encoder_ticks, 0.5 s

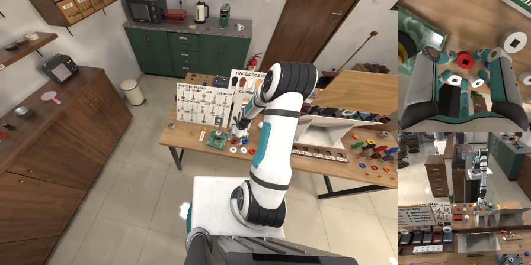R joints 8 41 116 0 23 124, 511 -60 53, 0 0 -100, -67 -75 0, 60, tips 0 -38 146, 36 -12 147, 22 31 147, -22 31 146, -36 -12 147. Torso joints 755. Base. Camera 13 189 888, 54 2 -84, 3 -100 0
2136,2514,3372,2049,2304,3459,60,0,-38,146,36,-12,147,22,31,147,-22,31,146,-36,-12,147,755,0,0,2048

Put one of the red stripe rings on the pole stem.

2136,2568,3352,2050,2270,3458,60,0,-38,146,36,-12,147,22,31,147,-22,31,146,-36,-12,146,755,0,0,2048
